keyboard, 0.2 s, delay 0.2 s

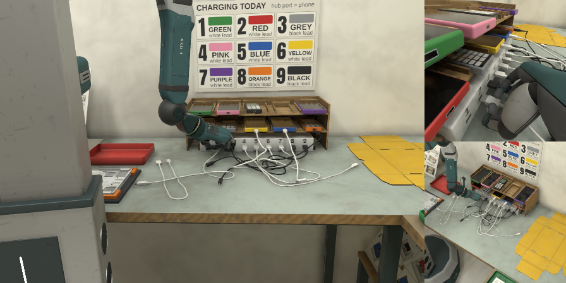R 15 345 1053, 6 80 60, 100 -2 -8, 4, tips 18 33 106, 18 59 107, 7 45 62. Base. Camera 1178, -1 29 96, 100 3 0

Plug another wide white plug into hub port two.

> a1 f1 s7 e1 x4 B 0 0 0.1
